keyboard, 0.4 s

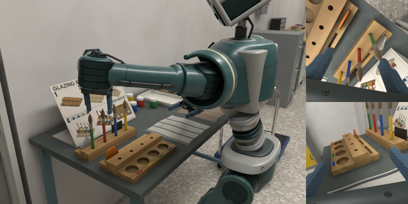R 124 497 1200, -77 9 -63, -63 0 78, 110. L -214 390 973, 2 100 7, -96 0 27, 80. Base. Camera 614, 0 35 94, 100 1 0

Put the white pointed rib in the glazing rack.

L> a17 r7 w12 e16
